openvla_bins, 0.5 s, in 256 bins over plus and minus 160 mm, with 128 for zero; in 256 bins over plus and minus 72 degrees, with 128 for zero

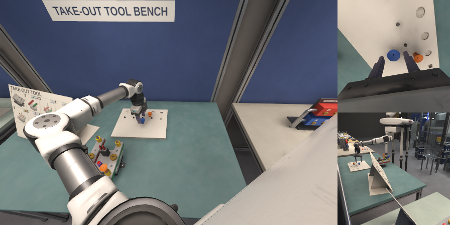R -167 33 776, 0 72 70, 24 -68 70, 52. Base. Camera 628, 0 -72 -70

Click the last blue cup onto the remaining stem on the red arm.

129 138 138 128 128 128 121 128 128 128
